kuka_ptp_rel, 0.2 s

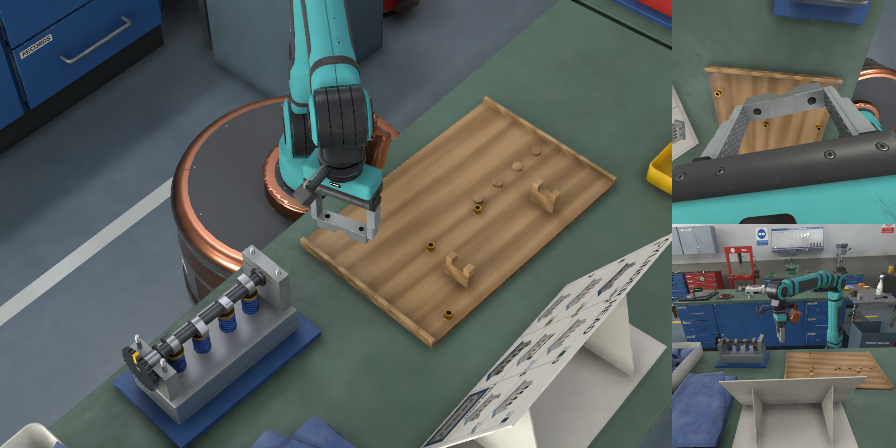R joints 59 3 87 1 90 -147, 389 -539 200, 1 0 -100, -100 3 -1, 86. Camera 888 -1549 1533, -29 57 -77, 90 43 -2

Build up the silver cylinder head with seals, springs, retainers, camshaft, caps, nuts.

PTP_REL {A1 3.48, A2 2.86, A3 -4.40, A4 0.11, A5 1.93, A6 -0.71}
GRIP(75.7)
